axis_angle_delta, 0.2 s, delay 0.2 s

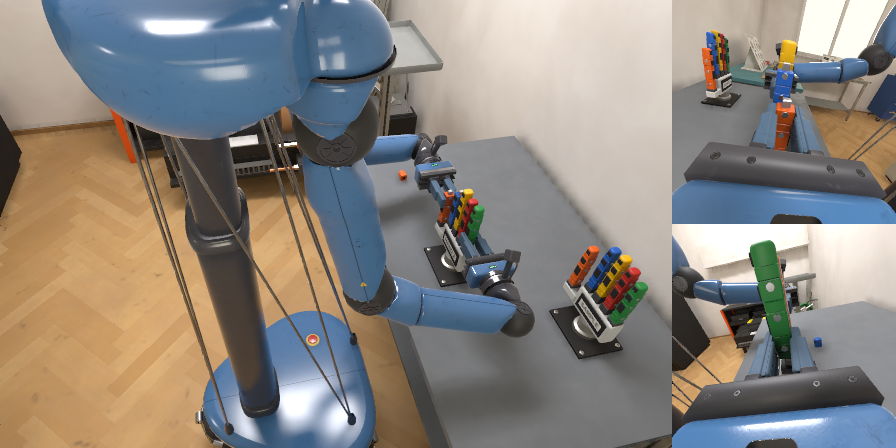R 437 -65 948, 0 100 0, 100 0 -1, 22. L 431 60 959, -1 -100 0, -100 1 -1, 23. Base. Camera -36 -731 1770, 15 68 -72, 98 -22 1

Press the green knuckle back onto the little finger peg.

right position: 0.0 0.0 0.0; gripper: 0.0
left position: 0.0 -0.1 -0.2; rotation: 0.18 -0.49 -0.85 0.3; gripper: 0.0
base: 0.0 0.0 0.0
